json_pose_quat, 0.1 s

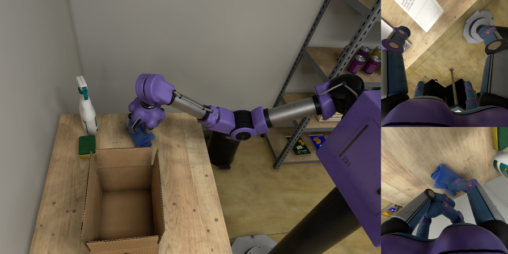R 700 -441 117, 5 -23 -97, 16 -96 24, 0, tips 0 21 147, 25 0 179, 0 -24 104, -25 0 179. L 444 406 299, 0 0 -100, 0 -100 0, 195, tips 0 110 179, 110 0 179, 0 -110 179, -110 0 179. Camera 781 300 940, -24 -64 -73, -97 21 13
{"right": {"position": [0.700, -0.441, 0.117], "rotation": [0.120, 0.989, 0.084, 0.017], "gripper": 0.000, "thumb": [0.000, 0.021, 0.147], "index": [0.025, 0.000, 0.179], "middle": [0.000, -0.024, 0.104], "ring": [-0.025, 0.000, 0.179]}, "left": {"position": [0.444, 0.406, 0.299], "rotation": [0.000, -1.000, 0.000, 0.000], "gripper": 0.195, "thumb": [0.000, 0.110, 0.179], "index": [0.110, 0.000, 0.179], "middle": [0.000, -0.110, 0.179], "ring": [-0.110, 0.000, 0.179]}}

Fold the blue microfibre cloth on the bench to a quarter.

{"right": {"position": [0.698, -0.449, 0.116], "rotation": [0.116, 0.990, 0.083, 0.015], "thumb": [0.000, 0.028, 0.138], "middle": [0.000, -0.025, 0.110], "ring": [-0.024, 0.000, 0.179]}}
